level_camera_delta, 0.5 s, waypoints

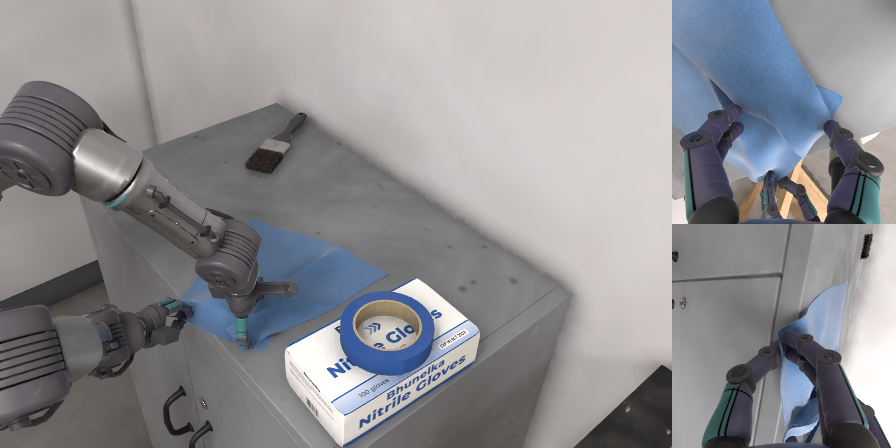R -208 660 624, 34 56 76, 22 -83 51, 0, tips 0 -4 98, 8 4 98, -8 5 98. L -109 638 603, 4 94 34, -9 34 -94, 61, tips 0 36 96, 8 -36 97, -8 -36 97. Camera 662, 1 62 78, 100 -1 0

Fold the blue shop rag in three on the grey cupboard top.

R494501509500500500500t500519489i500484492m500484492 L500503500501500500506t500506499i500500500m500500500
